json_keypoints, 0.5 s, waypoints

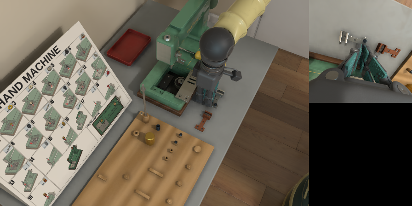R 754 -3 21, 0 1 -100, 21 98 1, 8. Base. Camera 727 605 840, 17 -54 -82, -96 -29 -1
{"arm": {"points": [754.4, -3.4, 141.3, 751.2, -16.2, 21.2, 756.9, 10.8, 21.4]}, "base": [0.0, 0.0, 0.000]}

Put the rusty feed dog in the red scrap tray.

{"arm": {"points": [754.3, -2.8, 141.5, 750.1, -20.6, 21.4, 758.0, 16.4, 21.6]}}
